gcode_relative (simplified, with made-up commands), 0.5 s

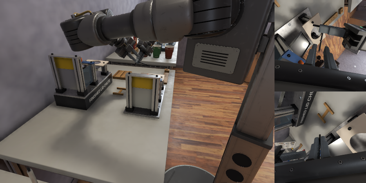R 536 -111 994, 14 64 -76, -16 -74 -65, 4. L 508 -57 1038, -22 -67 -71, -21 -67 71, 20. Base. Camera -52 664 1301, 53 -70 -47, -79 -61 1

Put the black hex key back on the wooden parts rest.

T1 G91 G1 X2.4 Y3.3 Z3.9 A2.9 B-0.8 C-3.1 S0.0
T2 G91 G1 X-3.4 Y-10.7 Z-11.0
